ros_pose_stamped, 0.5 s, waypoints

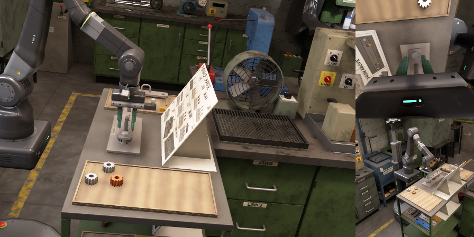R 486 -123 112, 0 0 -100, -100 -1 0, 35. Base. Camera 540 -1416 737, 9 91 -41, 99 -3 13
pose: {position: {x: 0.4858, y: -0.1231, z: 0.1118}, orientation: {x: 0.710, y: -0.704, z: 0.002, w: 0.001}}
gripper: {position: 0.0349}
base: {forward: 0.0000, left: 0.0000, turn_left: 0.000}

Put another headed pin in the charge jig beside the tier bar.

pose: {position: {x: 0.4848, y: -0.1094, z: 0.1545}, orientation: {x: 0.710, y: -0.704, z: 0.001, w: 0.001}}
base: {forward: 0.0001, left: -0.0001, turn_left: 0.000}
